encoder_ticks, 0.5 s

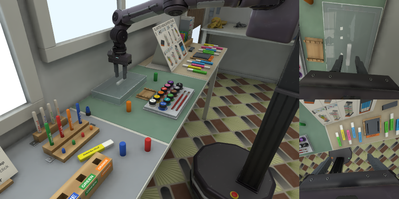R joints 141 43 -121 121 -77 33 156, 406 -179 358, 0 0 -100, 11 -99 0, 110. L joints 83 33 -115 37 -67 19 23, 603 415 79, -1 -1 -100, 97 25 -1, 37. Torso joints 800. Base. Camera -118 1073 529, 53 -67 -52, -77 -64 4
3650,2532,671,3427,1174,2425,3824,110,2991,2428,741,2463,1284,2266,2305,37,800,0,0,2048

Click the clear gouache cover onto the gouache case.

3650,2531,670,3425,1174,2425,3824,110,2991,2431,742,2468,1286,2261,2308,37,800,0,0,2048
